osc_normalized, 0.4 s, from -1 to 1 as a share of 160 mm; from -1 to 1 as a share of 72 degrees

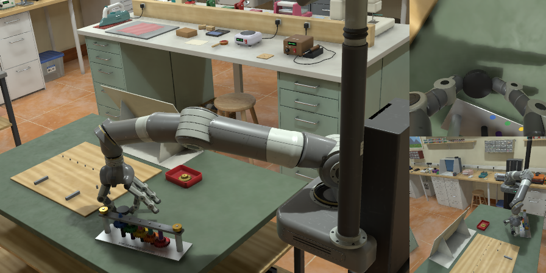R 729 241 38, 0 0 -100, -77 -64 0, 38, tips 0 -32 176, 30 115 165, 0 29 178, -30 115 164. Base. Camera -591 1182 1042, 63 -65 -43, -74 -66 -8

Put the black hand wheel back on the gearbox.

[-0.057, 0.045, 0.415, -0.002, -0.001, 0.094, 0.70, 0.000, 0.000, 0.000, 0.000, -0.051, 0.033, 0.000, 0.000, 0.000, 0.000, -0.059, 0.035, 0.000, 0.000, 0.000]
